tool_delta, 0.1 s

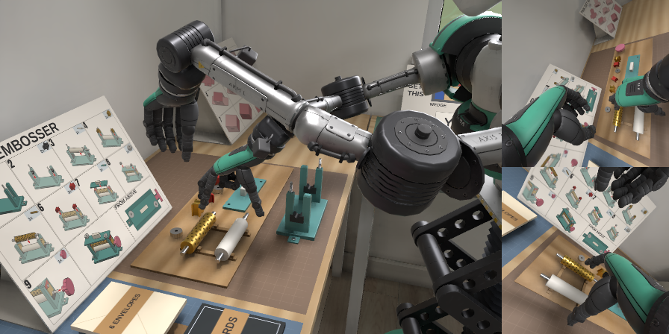R -35 455 795, 0 100 0, -95 0 31, 96, tips 15 -12 123, 24 105 124, 6 106 125, -11 40 71, -22 38 62. L -118 311 747, 0 100 0, 41 0 -91, 30, tips 15 -24 124, 21 -69 125, 4 -69 125, -13 -70 121, -28 -72 110. Base. Camera 1295, 0 42 91, 100 -1 0

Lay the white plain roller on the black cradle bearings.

R500500500t500507501i500497501m500496500r500500496l500501498 L500500500500500500501t500501499i500501499m500500500r500499500l500500500 B500500500
